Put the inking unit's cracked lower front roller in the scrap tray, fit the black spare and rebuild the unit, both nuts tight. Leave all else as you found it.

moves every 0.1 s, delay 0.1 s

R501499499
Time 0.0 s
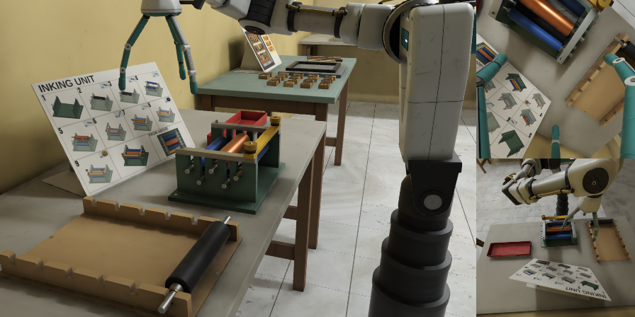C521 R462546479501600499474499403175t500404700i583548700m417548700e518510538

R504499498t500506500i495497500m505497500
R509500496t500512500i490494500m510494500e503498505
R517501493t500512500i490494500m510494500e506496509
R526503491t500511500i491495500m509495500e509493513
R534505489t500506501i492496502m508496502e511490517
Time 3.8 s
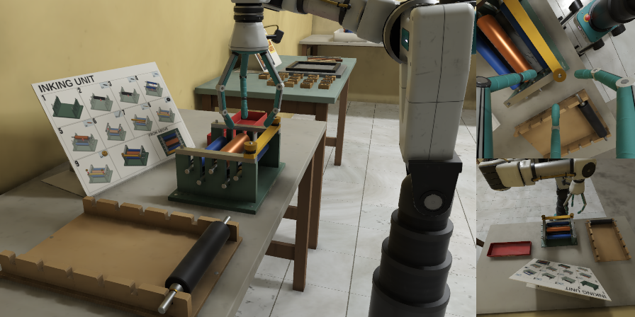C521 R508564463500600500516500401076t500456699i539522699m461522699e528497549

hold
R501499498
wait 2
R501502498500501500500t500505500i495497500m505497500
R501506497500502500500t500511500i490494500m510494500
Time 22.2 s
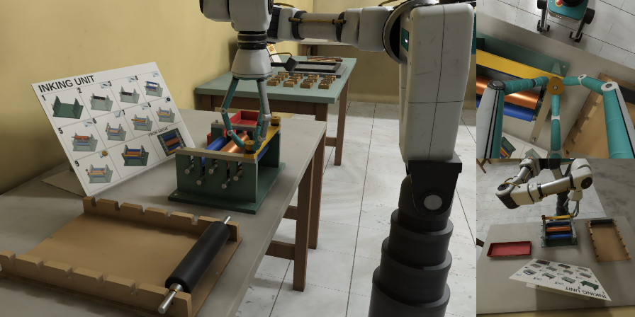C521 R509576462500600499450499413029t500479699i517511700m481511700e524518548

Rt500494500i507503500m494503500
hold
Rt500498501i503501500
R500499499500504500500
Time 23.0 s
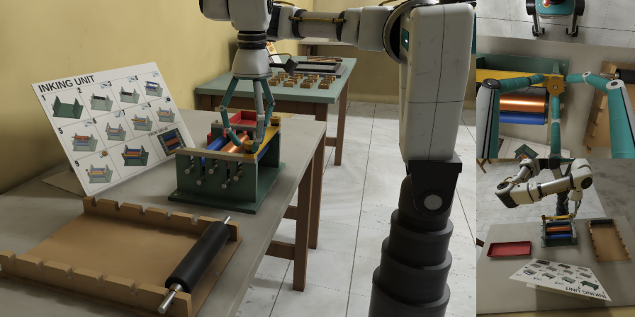C521 R509576462500600499418500443043t500472699i524514700m476514700e524517548

R500499500500566500500
R500499499500566500500
R501500499500566500500e503494503
R501500498500566500500
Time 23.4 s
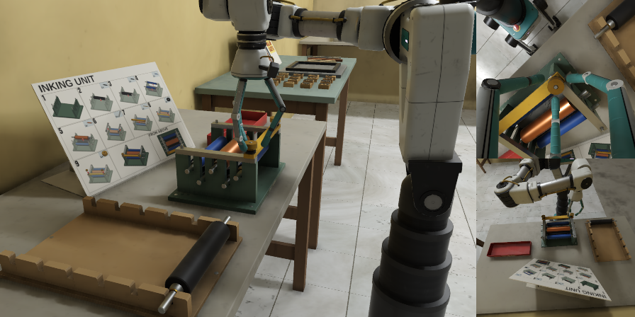C521 R509576462500600500402500522043t500472699i524514700m476514700e524516548

R501499498500566501500
R501499498500566500500
R501499499500566500500
R501499499500566500500
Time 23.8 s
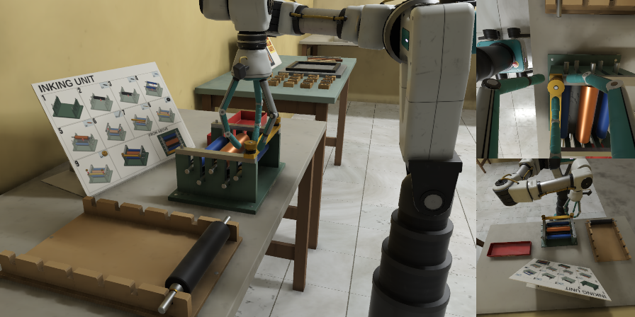C521 R509576462499600500450500587043t500472699i524514700m476514700e524514548

R501499499500566500500e503494503
R501499498500566500500e502493503
R500500498500566500500e502493502
R500500499500566500500
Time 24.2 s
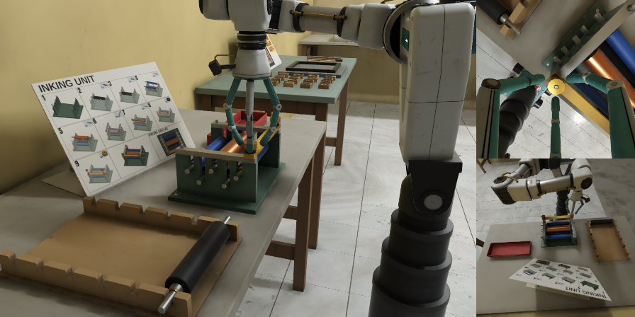C521 R509576462500600500530500595043t500472699i524514700m476514700e525511549

R500499499501566501500
R501499499501566501500
R501499498500565500500
R501500499500566500500
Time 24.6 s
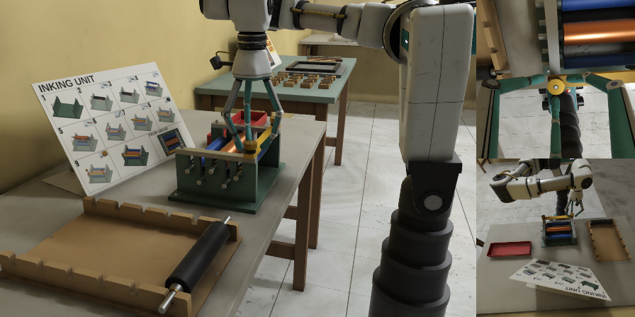C521 R509576462500600501590500543043t500472699i524514700m476514700e525509548

R500500499500566500500
R500499499500566500500e503492502
R500499498500566500500e503491502
R500499499500566500500e504491503
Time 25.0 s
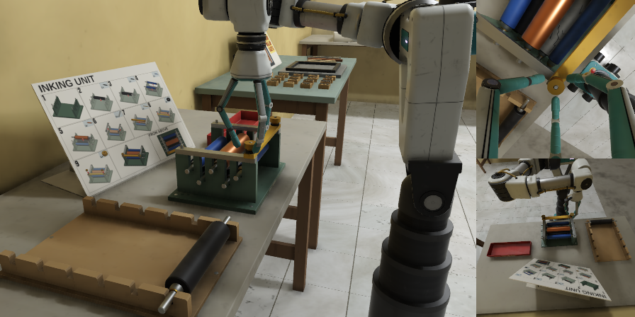C521 R509576462501600500593500463043t500472699i524514700m476514700e525506549

R501500499500566500500
R501499499500566500500
R501499499500566500500
R501499499500562500500
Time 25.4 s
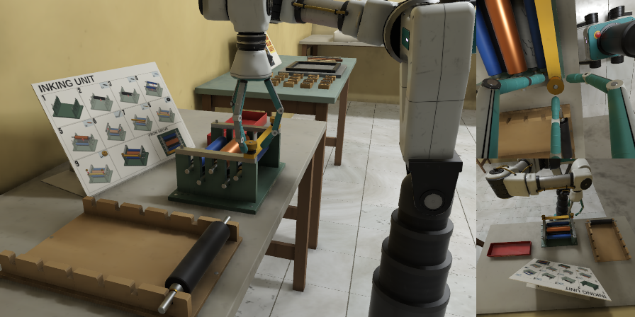C521 R509577462501600500536500407043t500472699i524514700m476514700e526504549

R501500499500543500500
hold
hold
hold
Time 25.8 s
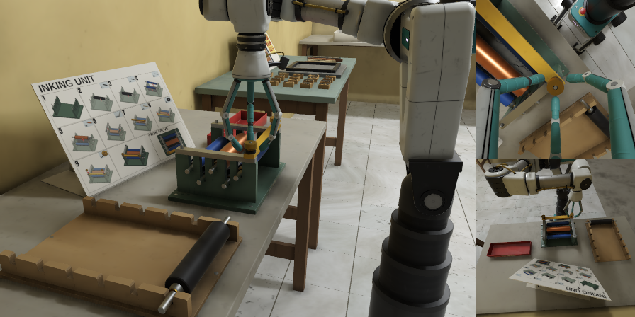C521 R509577462501600499499499400043t500472699i524514700m476514700e526503549

hold
Rt500504500i496497500m505497500
hold
Rt500504500i496497500
Rt500504500i496497500m505497500
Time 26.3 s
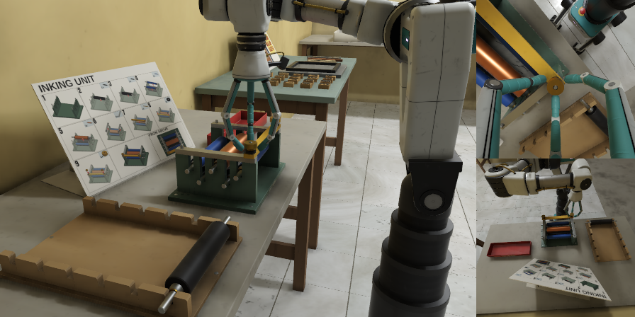C521 R509577462501600499499499400034t500476699i520511700m480511700e526503549

Rt500504500i496498500
Rt500504500i495498500m505497500
Rt500504500i495498500m501500500
Rt500502500i497498499m504498499
Rt500508498i489494496m512493496
Rt500513496i483490493m519489493
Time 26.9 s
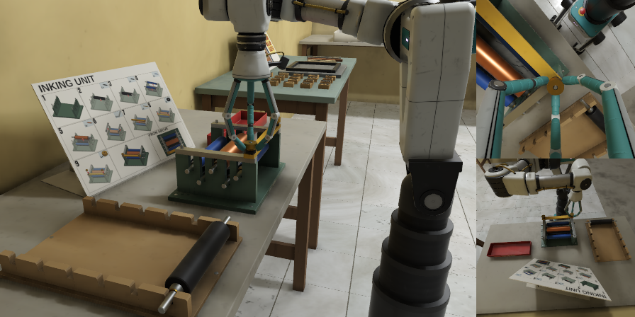C521 R509577462501600499499499400025t500480700i516509700m484509700e526503549

R501499498501488500500t500513495i483490493
R501498498501466500500
R501498498500447500500m518491493e501505503
R501497499500437500500m518492493
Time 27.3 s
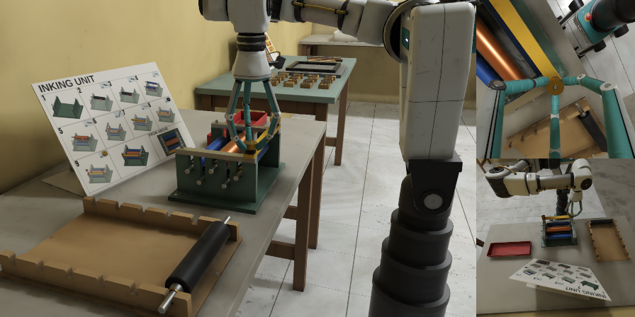C521 R509577462501600500532500405023t500481699i515509699m484507700e526504548

R501497499500435500500t500513496i483489493m519492493
R501497499500434500500i482488492m521491492
R501497499500434500500t500515495i479487491m523490490
R501497499500434500500t500517494i477485489m525489489
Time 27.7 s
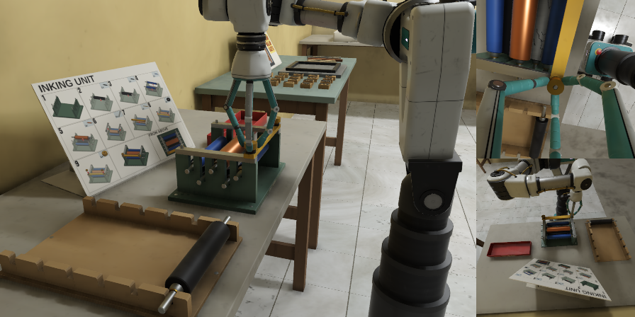C521 R509577462501600500591499459023t500481698i515509699m485508699e526507549

R501497499501434501500
R501497499500434501500i477485490e501504502
R501497499500434500500
R501497499500434500500
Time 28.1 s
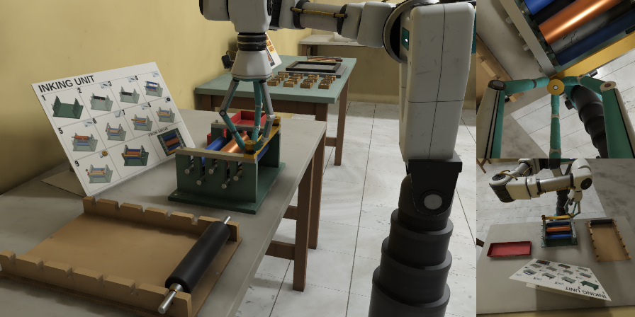C521 R509577462500600501592500539023t500482698i515509699m485508699e525509549

R501497499500434500500
R501497499500434500500
R501497499500434500500
R501497498500434501500e501503502
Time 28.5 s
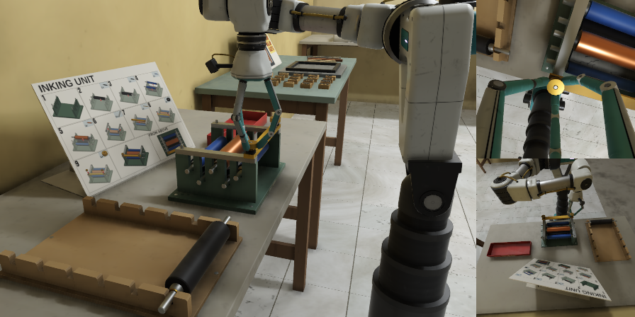C521 R509577462500600501534499594023t500482698i515509699m485508699e525512549

R501497499500434501500
R500497499500434500500m525490490
R500497499500434500500
R500497498500434500500
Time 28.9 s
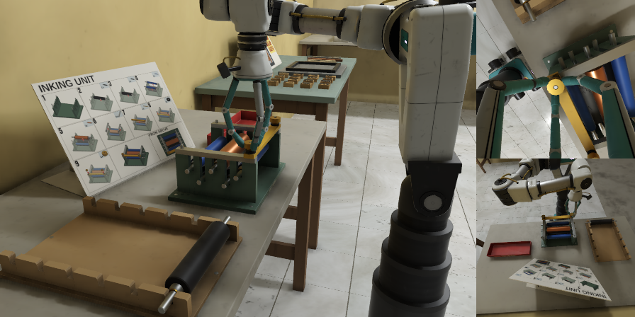C521 R509577463499600500454499589023t500482698i515509699m485508699e524514549

R501497499500434500500
R501496498500434500500e501502501
R501496498500434500500e501502501
R501496498500434500500e501502501
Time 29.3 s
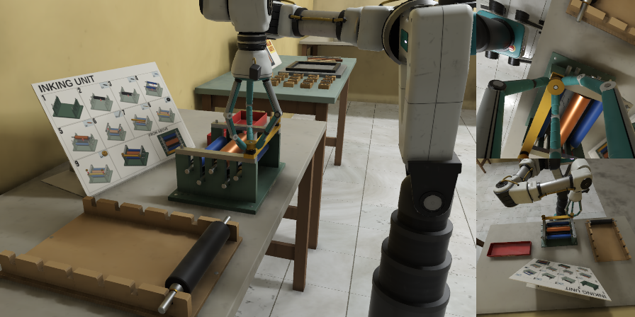C521 R509576463499600499401499516023t500482698i516509699m485508699e524515548

R501496498500434500500e501504501
R501496498501434500500e501504501
R502496498501434500500t500516495i476485489m526490489e501504501
R502496498501434500500e501504501
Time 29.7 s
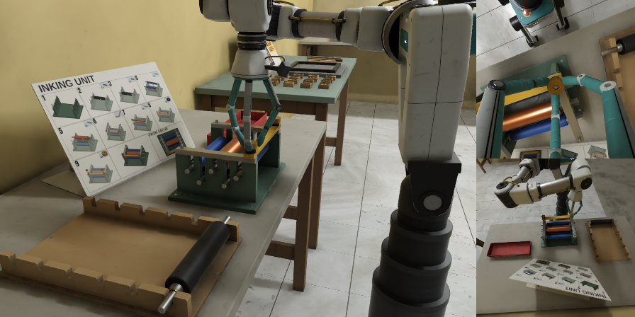C521 R508576462499600499415499447023t500482698i516509699m485508699e524517548

R502496498500446499500e501503501
R502496498500468499500
hold
R502496498
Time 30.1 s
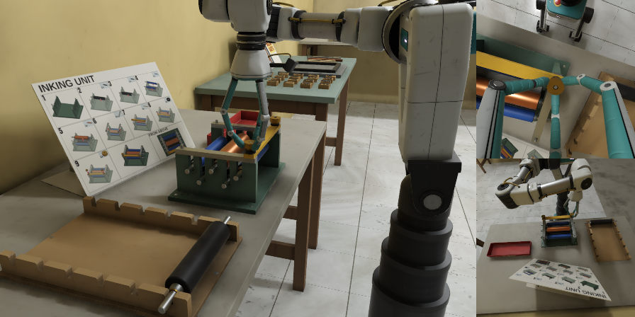C521 R508576462500600499450500413023t500482698i515509699m485508699e524518548

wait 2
Rt500508497i488492495m514495495
Rt500501500i499500500m500500501
Rt500499500i501500500m499500500
Rt500499500i501501500m499501500
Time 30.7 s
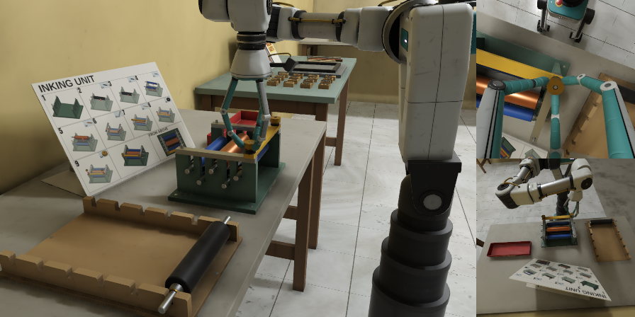C521 R509576462500600499450500413026t500480699i516510700m483509700e524517548

Rt500498500i502501500m500501499
Rt500498500i503501500m499501499
Rt500492500i507504500m493505499
hold
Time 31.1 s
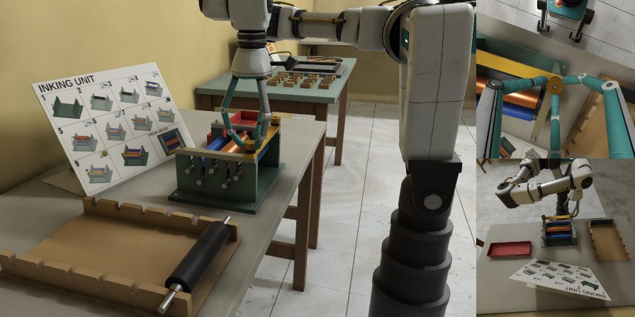C521 R509576462500600499450500413033t500476699i520511700m480511699e524517548

Rt500496501m495503500
Rm499501500
R501499499500512500500
R501499499500534500500
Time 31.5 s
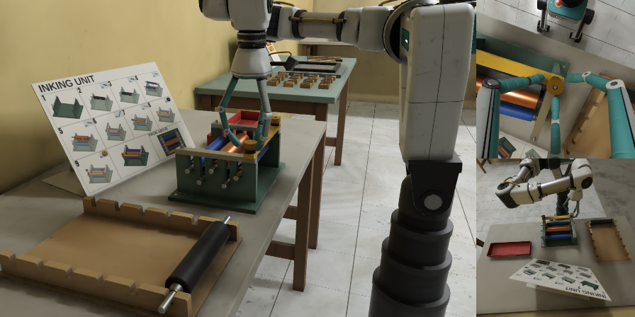C521 R509576462501600499447500415043t500472700i524514700m475514699e524517548

R500499499500553501500
R500499499500563501500
R500499499500565500500
R501499499500566500500
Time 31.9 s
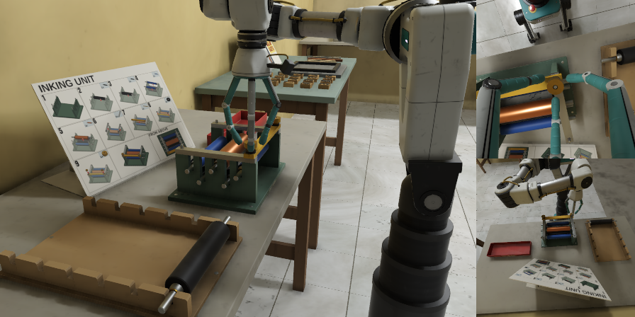C521 R509576462499600499404499471043t500472700i524514700m475514699e524517548

R501499499500566500500e503494503
R502499499500566500500e503493503
R501499499500566500500
R501500499500566500500
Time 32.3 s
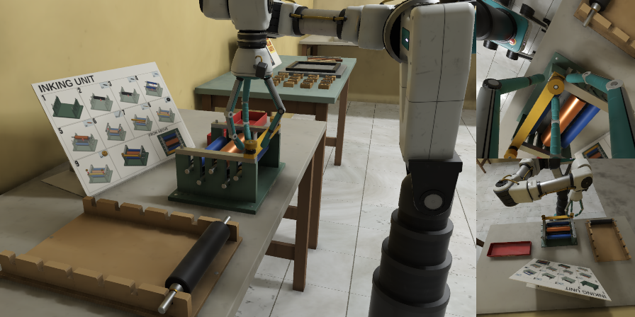C521 R509576462499600500414499551043t500472700i524514700m475514699e524514548

R500499499500566500500
R501499498500566500500
R501499498500566500500e502494502
R500499498500566501500e502492502
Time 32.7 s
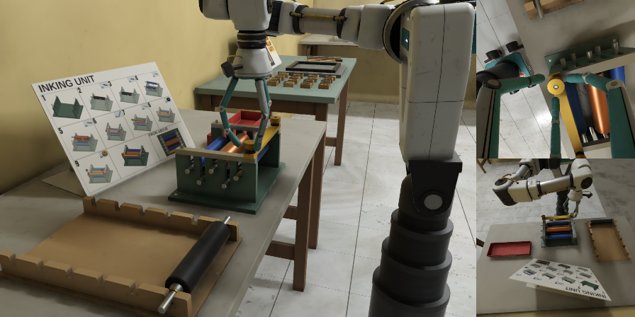C521 R509576462500600500479500598043t500472700i524514700m475514699e524513548

R500499498500566501500e502493502
R501499498500566500500e502494502
R501499499500566500500
R501499499500566500500
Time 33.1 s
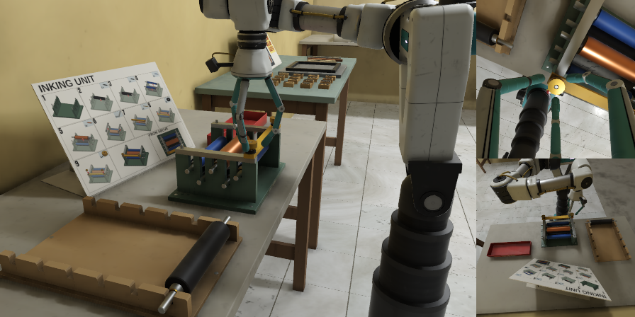C521 R509576462500600501557500582043t500472700i524514700m475514699e525510549

R501499499500566500500
R501499499500565500500
R501499499500566500500
R501499499500566500500
